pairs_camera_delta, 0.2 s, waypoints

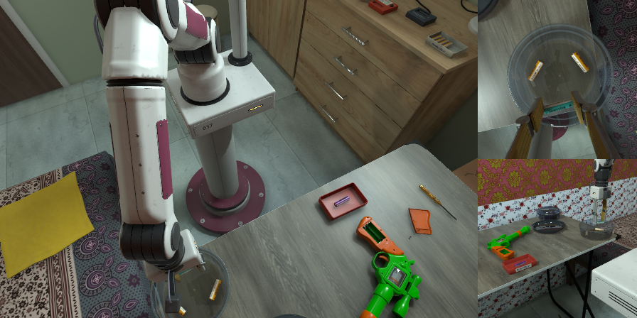R -122 271 648, 5 55 84, -91 37 -18, 50. Camera 781, -5 -55 -84

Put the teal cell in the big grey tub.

position x=+2 y=+9 z=+14 grip=-9
